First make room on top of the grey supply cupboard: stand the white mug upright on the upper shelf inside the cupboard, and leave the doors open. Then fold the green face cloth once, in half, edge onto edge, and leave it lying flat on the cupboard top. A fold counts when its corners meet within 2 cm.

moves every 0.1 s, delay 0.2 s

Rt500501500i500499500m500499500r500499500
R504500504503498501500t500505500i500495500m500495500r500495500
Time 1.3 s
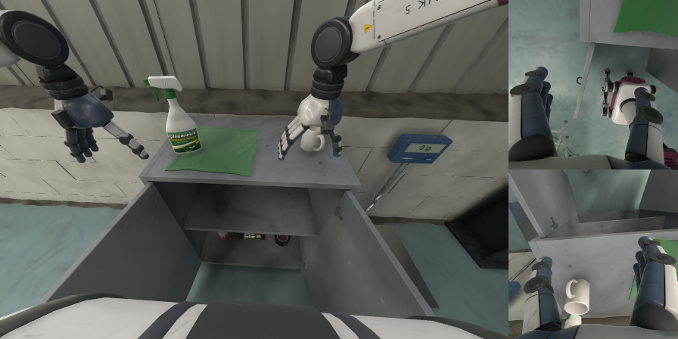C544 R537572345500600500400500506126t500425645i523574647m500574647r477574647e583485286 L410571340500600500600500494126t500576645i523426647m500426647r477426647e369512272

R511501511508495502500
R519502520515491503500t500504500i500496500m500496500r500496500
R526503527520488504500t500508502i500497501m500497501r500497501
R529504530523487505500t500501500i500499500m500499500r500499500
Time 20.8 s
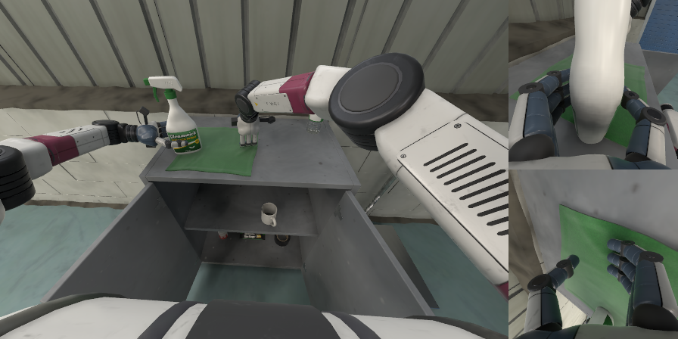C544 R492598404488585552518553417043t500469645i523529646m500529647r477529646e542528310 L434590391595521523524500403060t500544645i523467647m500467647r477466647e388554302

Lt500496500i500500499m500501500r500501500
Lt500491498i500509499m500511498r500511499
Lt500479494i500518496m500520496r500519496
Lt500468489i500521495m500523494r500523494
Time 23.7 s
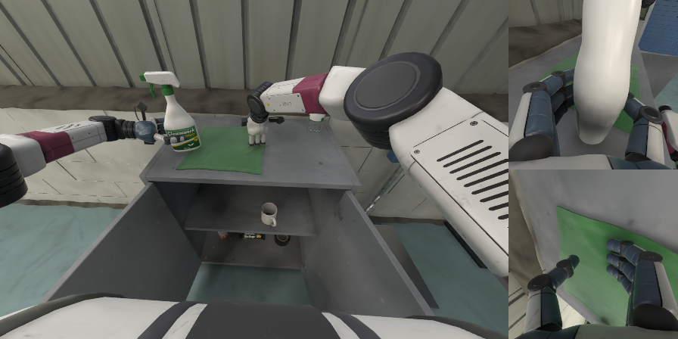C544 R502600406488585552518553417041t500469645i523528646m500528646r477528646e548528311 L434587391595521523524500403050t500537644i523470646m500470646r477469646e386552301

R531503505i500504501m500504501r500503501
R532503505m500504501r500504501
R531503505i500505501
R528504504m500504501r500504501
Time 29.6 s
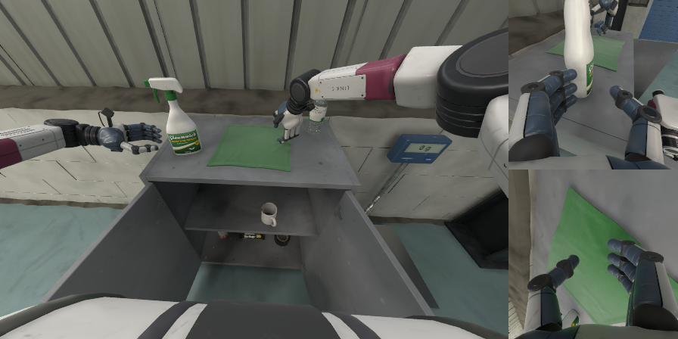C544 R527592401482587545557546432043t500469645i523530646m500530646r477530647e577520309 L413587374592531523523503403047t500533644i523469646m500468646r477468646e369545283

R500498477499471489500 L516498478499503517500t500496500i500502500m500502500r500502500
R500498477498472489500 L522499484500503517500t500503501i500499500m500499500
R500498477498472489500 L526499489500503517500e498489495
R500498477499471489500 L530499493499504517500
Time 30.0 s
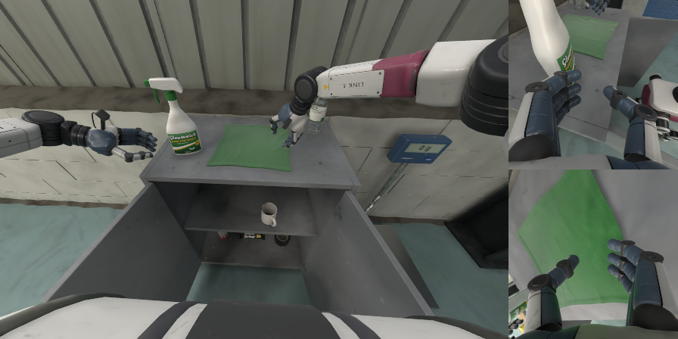C543 R527591392480591537584536458043t500469645i523530646m500530646r477530647e582519307 L416587364585548521520506402031t500523643i523475646m500474646r477474646e364540275

R500498477499471489500 L532500496499504517500
R500498478498471489500 L533500497499503517500
R499498478498471489500 L533501496499503517500
R499498477499472490500 L533501496499503517500
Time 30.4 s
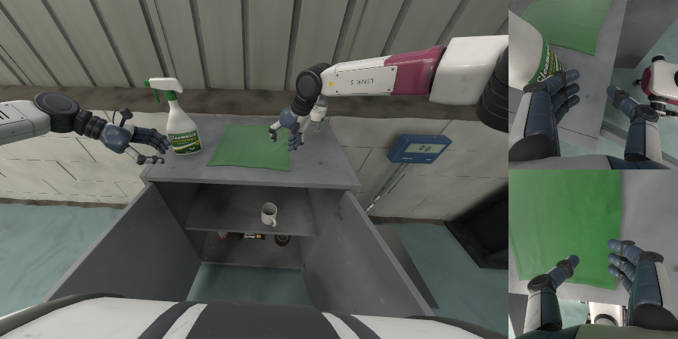C544 R527590382481594528598520496043t500469645i523530646m500530646r477530647e586517305 L428587361572567517514510401042t500530645i523471646m500471646r477471646e365534275

R500498477499472489500e501491496 L533501497499503517500
R500498477499471489500 L533500497499503518500e524476523
R498499478498471489500 L533501498499503517500e529475525
R499501481498471490500 L532503499499503517500
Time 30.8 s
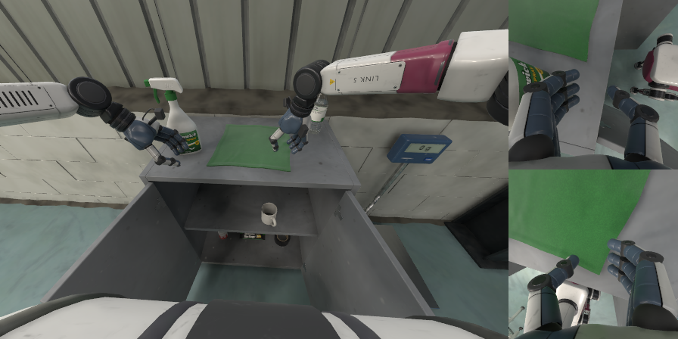C544 R527590372487597520593505537043t500469645i523530646m500530646r477530647e587515304 L441588359554583513507511401042t500531645i523471646m500471646r477471646e372524283

R500503485498471491500 L530506504499503517500
R500506488498471492500 L528508509499504517500
R500509494497471493500 L524511514498504517500
R499512500496470494500 L519514519498504516500
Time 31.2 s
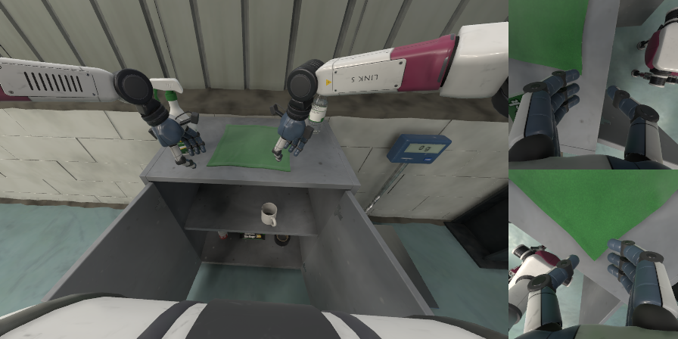C543 R527590364494599514569494572043t500469645i523530646m500530646r477530647e587514304 L454590359532594510500510401042t500531645i523471646m500471646r477471646e386514295

R500514504496472495500 L514515522498503513500
R500514506496475496500 L510514521498502511500
R500512506497481497500 L508511516499502509500e528509515
R500509505497486498500 L506508512500502507500
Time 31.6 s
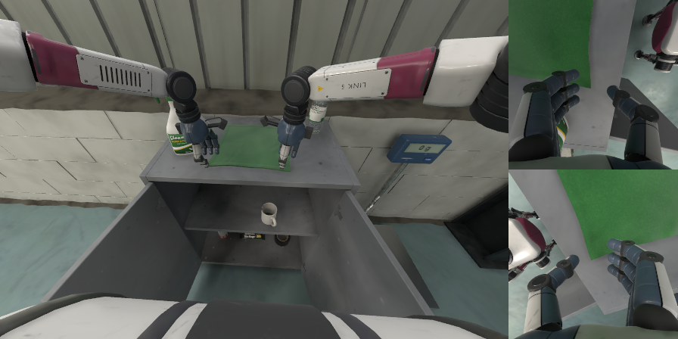C544 R527595363499600507533493594043t500469645i523530646m500530646r477530647e584518306 L462595366511599505492506400042t500531645i523471646m500471646r477471646e407511307

R500505503498491499500 L503505507500501504500
R500502501
L500500500
hold
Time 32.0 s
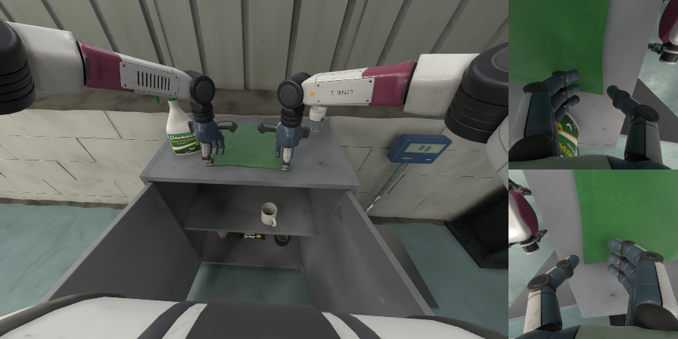C544 R527599365500600503510497599043t500469645i523530646m500530646r477530647e581523308 L464599372500600503489503401042t500531645i523471646m500471646r477471646e417514312

hold
R500501500 L500501501
R500503501 L498503502
R501506501 L498506503
R501508501 L498509502
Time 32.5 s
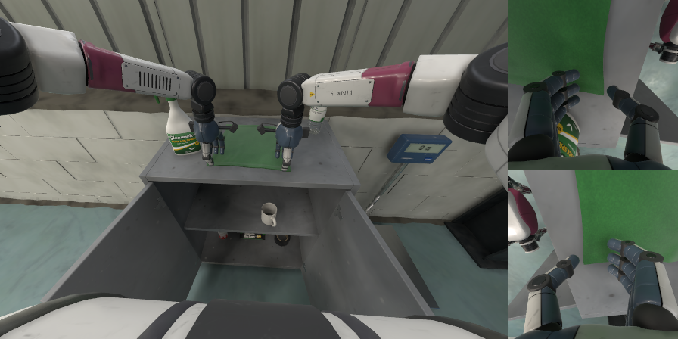C544 R527599365501600503510497599043t500469645i523530646m500530646r477530647e581523309 L464599372500600504489504401042t500531645i523471646m500471646r477471646e417514312

R501509500 L500509501
R500507500 L500506500
R500504500 L500504500
R500503501 L500504500
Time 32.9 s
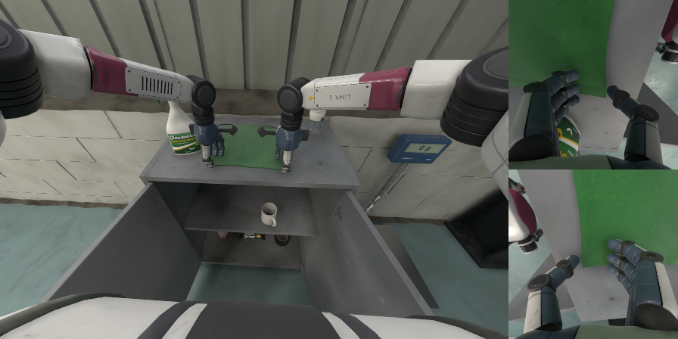C544 R527602365501600503510497599043t500469645i523530646m500530646r477530647e581524309 L464602373500600503490503401042t500531645i523471646m500471646r477471646e417516312

R500504500 L500504500
L500504500
hold
R500504501i500500501r500499500 Li500499501
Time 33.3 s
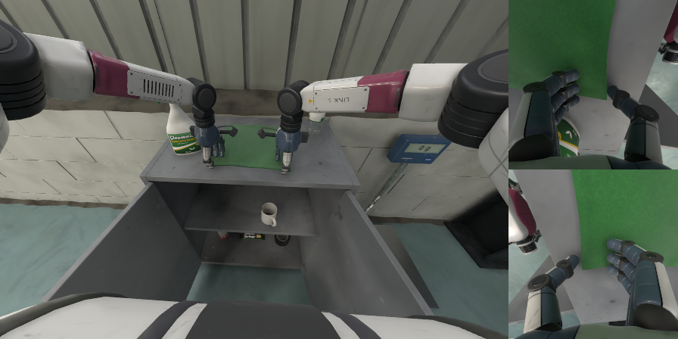C543 R527603366501600503510497599043t500469645i523529646m500529646r477530647e581525309 L464603373500600504490504401042t500531645i523471646m500471646r477471646e417516313

Lm500499501
Rm500500501r500499499 Lt500501501
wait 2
Ri500499500m500499500 Li500501500m500501500
Rt500505500i500495500m500495500r500496500 Lt500495500i500505500m500505500r500504500
Rr500496501
Ri500495500m500495500 Li500505500m500505500r500504500
Rt500505500i500495500m500495500r500496500 Lt500495500i500505500m500505500r500504500
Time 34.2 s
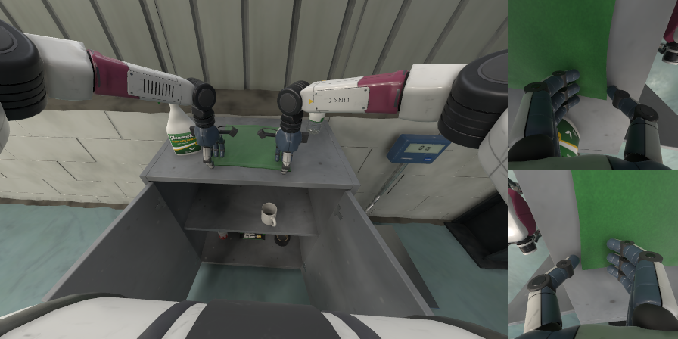C543 R527603366500600504510496599042t500469645i523529647m500529647r477529646e581525310 L464603373500600504490504401041t500530645i523471647m500471647r477471646e417516313

R500504500t500505500i500495500m500495500r500495500 Lt500495500i500505500m500505500r500504500
Rt500505500m500495500r500495500 Lt500495500i500505500m500505500r500504500
Rt500505500i500496500m500495500r500495500 Lt500495500i500505500m500505500r500504500
Rt500505500i500496500m500495500r500495500 Lt500495500i500505500m500505500r500504500
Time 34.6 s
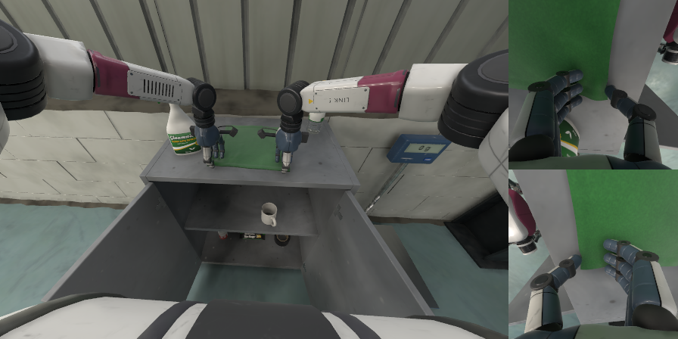C543 R527603366500600504510496599032t500473645i523523646m500523647r477524646e581525310 L464603373501600504490504401033t500527645i523477647m500477647r477476646e417516313

Rt500505500i500496500m500495500r500495500 Lt500495500i500505500m500505500r500504500
Rt500505500i500496500m500495500r500495500 Lt500495500i500505500m500505500r500504500
Rt500505500i500496500m500495500r500495500 Lt500495500i500505500m500505500r500504501
Rt500505500i500496500m500496500r500495500 Lt500495500i500504500m500505500r500504501
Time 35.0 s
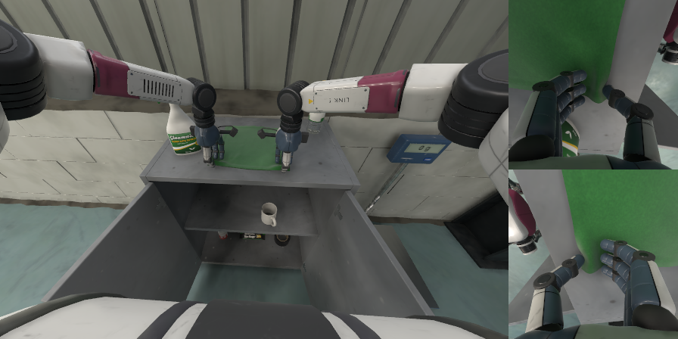C543 R527603366500600504510496599021t500478645i523519646m500518646r477518646e581525310 L464603373501600504490504401023t500522645i523483646m500482646r477482646e417516313

Rt500505500i500496501m500496500r500495500 Lt500494500i500504500m500505500r500504500
Rt500505500m500496500r500495500 Lt500494500i500504500m500505500r500506500
Rt500505500i500496500m500496500r500495500 Lt500494500i500504500m500505500r500506500
Rt500505500i500495500m500496500r500495500 Lt500494500i500504500m500505500r500505500
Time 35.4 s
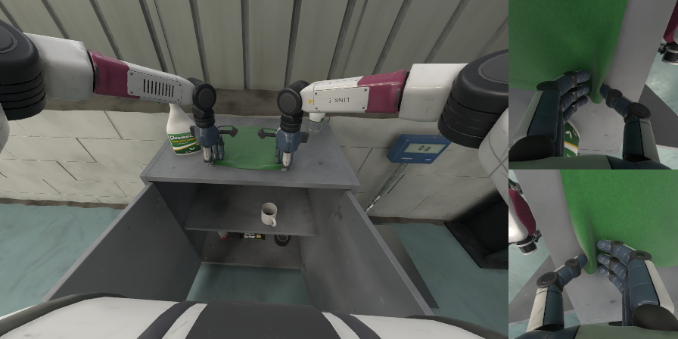C543 R527603366500600504510496599012t500483645i523514646m500513646r477513646e581525310 L464603373501600504490504401013t500518645i523487646m500487646r477486647e417516313

Rt500505500m500496500r500495500 Lt500494500i500504501r500506500
Rt500505500i500496501m500496501 Lt500494500i500504501m500505500r500506500
Rt500506499i500496500m500496500r500495500 Lt500493499i500504500m500505500r500506500
Rt500507499i500496500m500495500r500495500 Lt500493499i500506500m500501500r500506500
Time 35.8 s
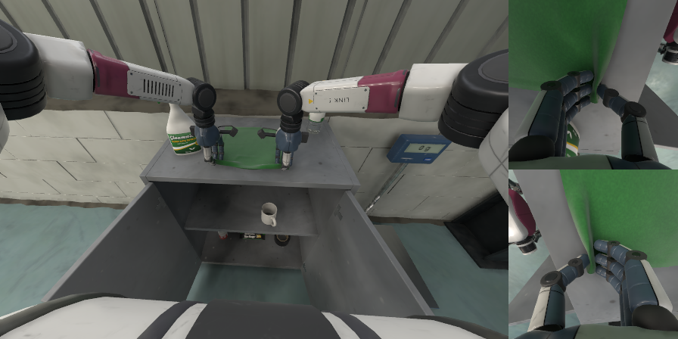C543 R527603366500600504510496599006t500487645i523510646m500510646r477508646e581525310 L464603373501600504490504401006t500514646i523491646m500491647r477491647e417516313

Rt500502499i500495500m500499499r500495500 Lt500497499i500506500r500505500
Rr500495500
Ri500495500 Lt500489496i500504498m500507498r500504498
Rt500503499i500497500r500499500 Lt500477488i500509494m500513494r500510494
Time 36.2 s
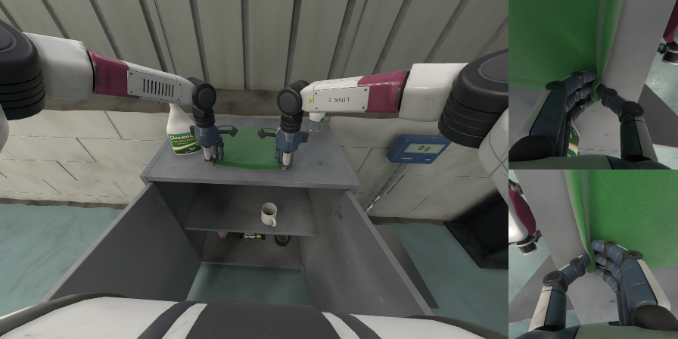C543 R527603366500600504510496599004t500488646i523506646m500510647r477504647e581525310 L464603373501600504490504401005t500513646i523495647m500490647r477498647e417516313

Rt500515493i500494497m500493497r500493496 Lt500467480i500515491m500519491r500515491
Rt500527485i500489494m500487494r500487493 Lt500466478i500515492m500521491r500514492
Rt500533479i500484491m500482492r500483491 Lm500521491
Ri500486492r500488493 Lt500469479r500504498
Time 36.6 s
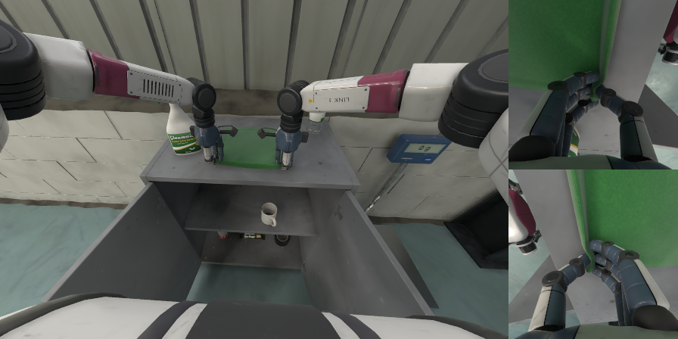C543 R527603366500600504510496599004t500488646i523503646m500510646r477502647e581525310 L464603373501600504490504401002t500510645i523500645m500490647r477506643e417516313

Lr500501500
Rr500498499
R501500501 L499501500
R501496501i500489494r500500501 L499497500
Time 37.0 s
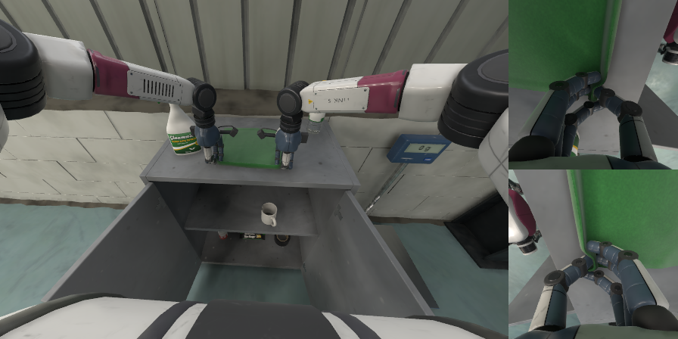C543 R527603366500600503510497599001t500492644i523500644m500511646r477487638e581525310 L464603373501600504490504401002t500508645i523502644m500489647r477514639e417516313

R500486500 L499487500
R500474498501500499500 L500474498501500500500t500470480
R500466495503500499500i500489494 L500465495502500500500
R499464492504500500500r500500499 L499464492503500500500e489480487
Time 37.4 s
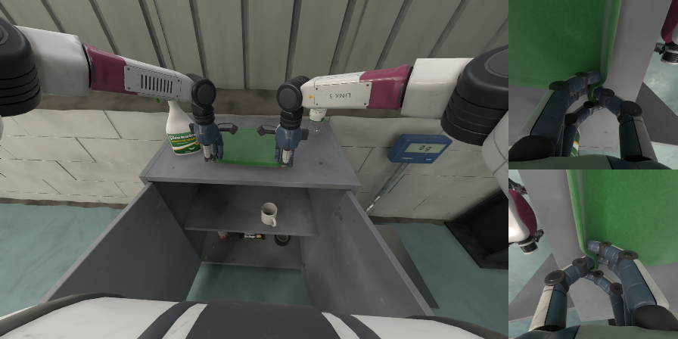C544 R526597365501600504510496599001t500494644i523499644m500512647r477487639e581522308 L464598372501600504490505401002t500507644i523502644m500488647r477514639e417512311

R499467491504500500500 L498467491504500500500
R500471491504500499500 L498471492504500500500
R501473493504500499500 L498473493504500500500
R500478494503500499500 L499478494503501500500
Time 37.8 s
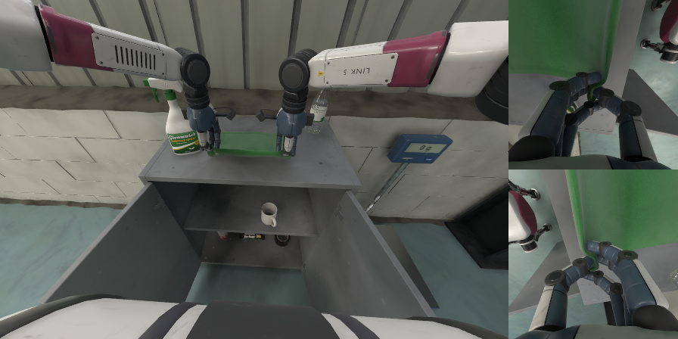C544 R526584362501600510510490599001t500494644i523499644m500513647r477487638e584515305 L464584369501600510490510401002t500507644i523502644m500488647r477514639e413505306

R500487496 L499487497502500500500
R500495499500500500500 L499495500
L499499500500500500500
R501500500
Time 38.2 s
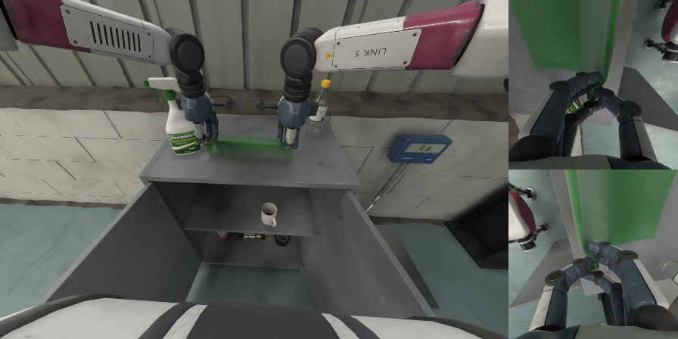C544 R526577360502599514511486598001t500494644i523499644m500513647r477487638e586509302 L464577367501599514490514401002t500507644i523502644m500487647r477514639e411499302

hold
hold
R502502507501499500500 L500502508501500500500
R503503516502499500500 L501503516
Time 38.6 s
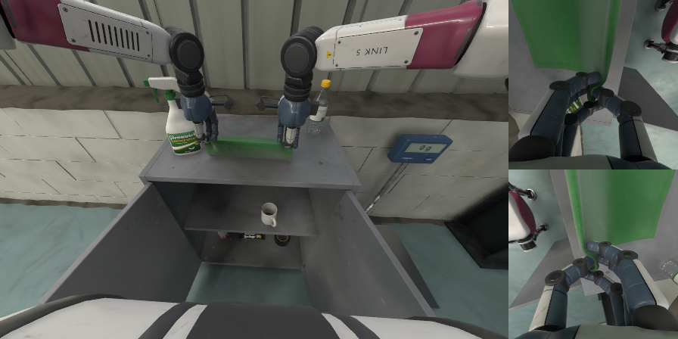C544 R526576360502599514511486598001t500494644i523499644m500513647r477487638e586509302 L464577367501599514490514402002t500507644i523502644m500487647r477514639e411499302

R505505527502499499500 L502505525502499500500
R505507534503499499500 L504507532504499500500
R505509536504499499500 L504511535505499499500e514517514
R505513535505499500500 L503513534505499500500e513520514
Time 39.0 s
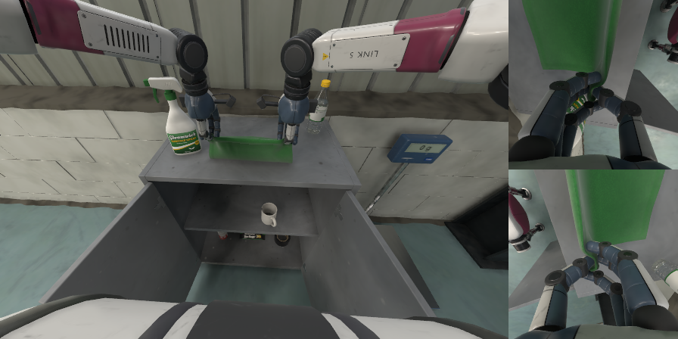C544 R527578368502599516509484598001t500494644i523499644m500513647r477487638e584511304 L465578374501599516491516402002t500507644i523502644m500487647r477514639e414501304

R505516535505499500500 L502516533505499500500
R505518534505500499500 L502518532505500500500
R504523531505500499500 L502523530505500500500
R503525529505500499500 L501524528504500500500
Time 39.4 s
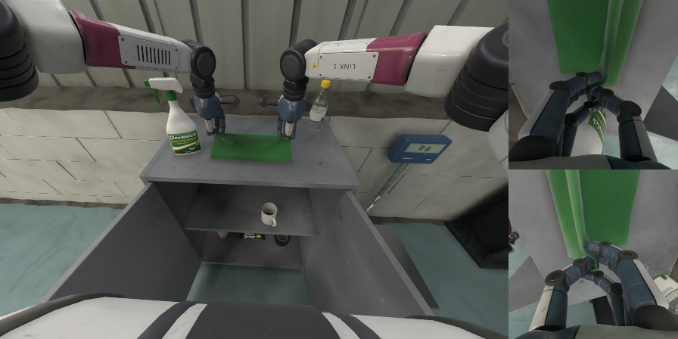C543 R529583383502598522508478597001t500494643i523499644m500513647r477487638e577518308 L467584389502597522492522403002t500506644i523502644m500487648r477514639e421509311

R503525522 L501524520503500500500
R502523514m500478491 L500523513
R502519507502500500500t500527482 L499519507
R501514504 L499513504
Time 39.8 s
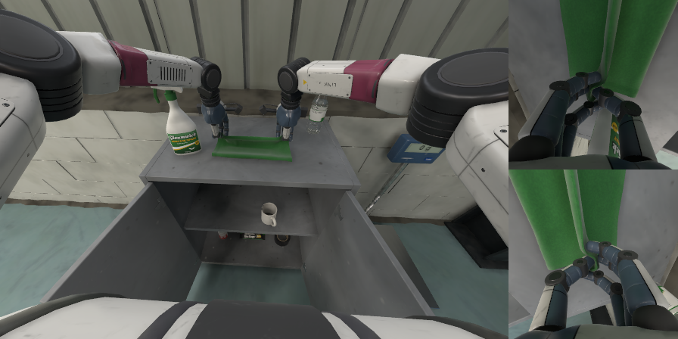C544 R529593394503597526508474596001t500494643i523499644m500513647r477487638e571526311 L467594399502596526492526404001t500506644i523502644m500487648r477514639e427518316

R501508502 L499507502
L499502501
hold
L499500500
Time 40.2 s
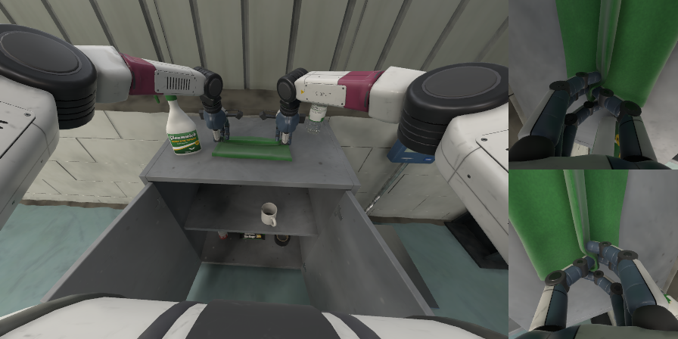C544 R530598395502596528509472596001t500494643i523499644m500513647r477487638e569530312 L468598400502596527492527404001t500506644i523502644m500487648r477514639e429522317

hold
R501499500t500522485i500493496m500482492r500504502 Lt500477484i500506496m500520492r500496502
R501498501t500501496i500511502m500499498r500521507 L499498501t500498495i500488501m500502497r500477507
R501497501t500475501i500526503m500518500r500542509 L499496502t500524501i500474503m500482499r500456508
R501496502t500466502i500532503m500521500r500544507 L499495502t500534502i500468503m500481499r500454506
R501496503t500464502i500528501m500525499r500538502 L500496502t500537502i500471502m500474499r500466502
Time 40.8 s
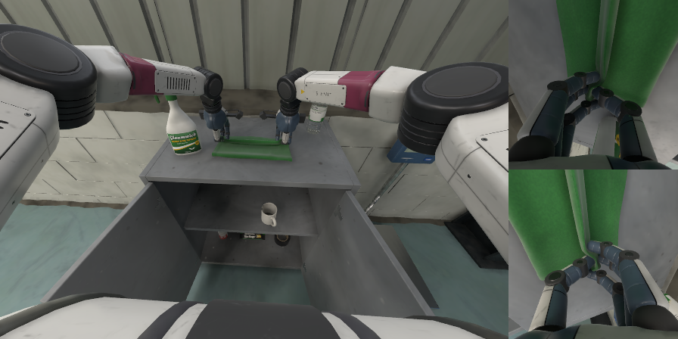C544 R530598395502596528508472596003t500494643i523503644m500515647r477496642e569530312 L468598400502596527492527404003t500506643i523497644m500486647r477504643e429522317

R500495503t500478501i500521500m500515500 L501496503t500522501i500479500m500485500r500481500
R500493503t500491500i500511500m500507500r500509499 L501493504t500509500i500489500m500492500
R500489504m500501500r500502500 L500489504m500499500r500497500
R500480502m500499500 L500479502
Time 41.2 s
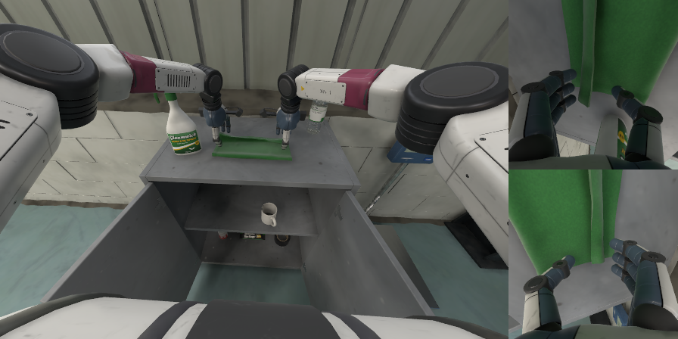C544 R530595397503596528508472596061t500460645i523536647m500539647r477539646e568530312 L467596402502596527492527404061t500540645i523463647m500462647r477463647e430522317

R499466498 L500466498e496487495
R499457489 L499457489
R498458478 L498458478
R498465468 L498464469
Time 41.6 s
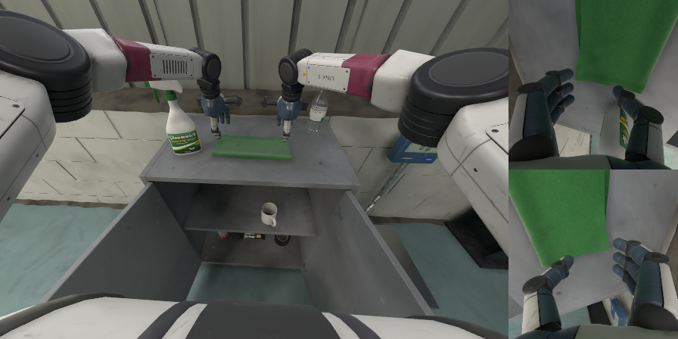C544 R530585396503596528508472596061t500460645i523538647m500538647r477539646e567526312 L467585401502596527492527404060t500540645i523462647m500462647r477462647e430519316

R498472461 L497472462500500500500
R496478459 L496479458
R496484460e521476484 L496484459e473478478
R497488465 L496488464
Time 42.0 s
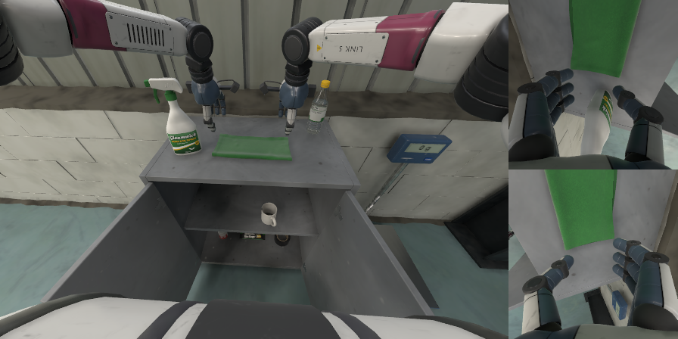C544 R529571383503596528508471595060t500460645i523538647m500538647r477538646e577514306 L466571388502596528492528404060t500540645i523462647m500462647r477462647e421505309

R498491471 L497491471
R498494480 L498495481
L499498491
hold
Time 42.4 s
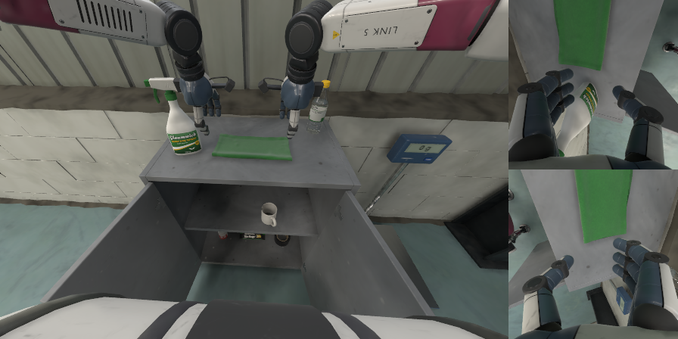C544 R528566369503596528508471595060t500460645i523538647m500538647r477538646e585505300 L465566374502596528492528404060t500540645i523462647m500462647r477462647e412496300

R500501501
hold
hold
hold
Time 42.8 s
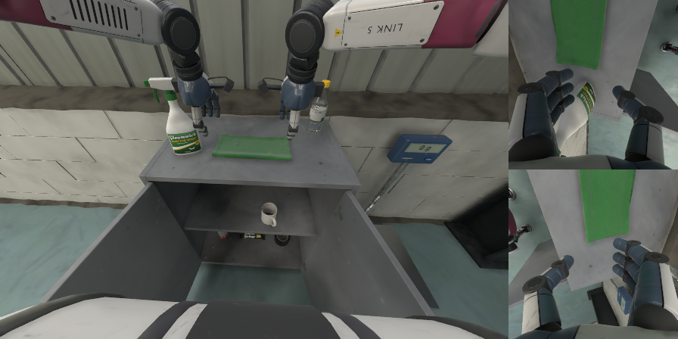C544 R527566368503596528508472596060t500460645i523538647m500538647r477538646e586504300 L465566373502596528492528404060t500540645i523462647m500462647r477462647e411495299

hold
hold
hold
hold
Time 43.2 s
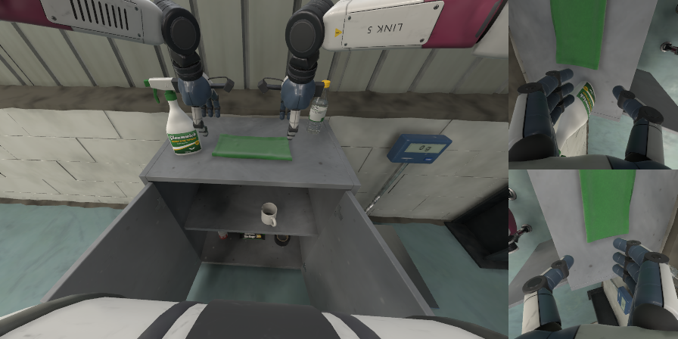C544 R527566368503596528508472596060t500460645i523538647m500538647r477538646e586504300 L465566373502596527492528404060t500540645i523462647m500462647r477462647e411495299

hold
hold
hold
hold
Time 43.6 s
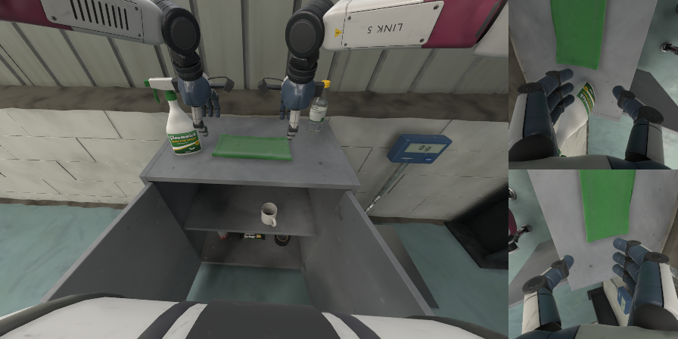C544 R527566368503596528508472596060t500460645i523538647m500538647r477538646e586504300 L465566373502596528492528404060t500540645i523462647m500462647r477462647e411495299

hold
hold
hold
hold
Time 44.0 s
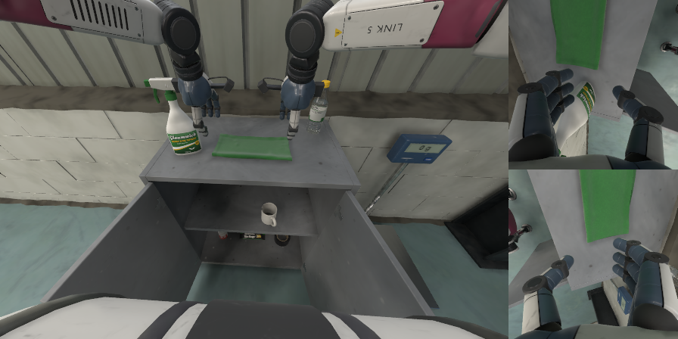C544 R527566368503596528508472596060t500460645i523538647m500538647r477538646e586504300 L465566373502596528492528404060t500540645i523462647m500462647r477462647e411495299

done
